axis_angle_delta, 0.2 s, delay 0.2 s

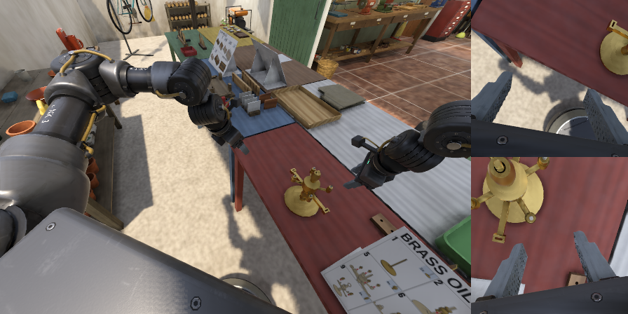R 566 -214 235, 28 14 -95, 93 -30 23, 56. L 544 181 273, 42 -25 -87, -51 -86 0, 84. Base. Camera 123 28 712, 62 24 -75, 36 -93 0

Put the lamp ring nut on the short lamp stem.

right position: -2.1 -11.2 -2.7; rotation: 0.82 0.52 -0.25 6.8; gripper: 4.7
left position: 0.0 0.0 0.0
base: 0.0 0.0 0.0
